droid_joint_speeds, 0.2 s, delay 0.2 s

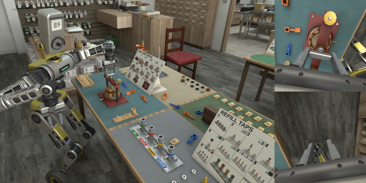R joints 127 90 -109 115 -82 107 -116, 326 -419 182, 0 0 -100, -62 -79 0, 38. L joints 103 49 -81 115 -74 103 -152, 374 182 210, 0 0 -100, -65 -76 0, 60. Torso joints 347. Base. Camera 960 -1083 817, -25 84 -48, 96 29 0

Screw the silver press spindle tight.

[0.00, 0.00, 0.00, 0.00, 0.00, 0.00, 0.00, 0.65, 0.00, 0.00, 0.00, 0.00, 0.00, 0.00, -0.02, 0.26, 0.000, 0.000, 0.000, 0.00]
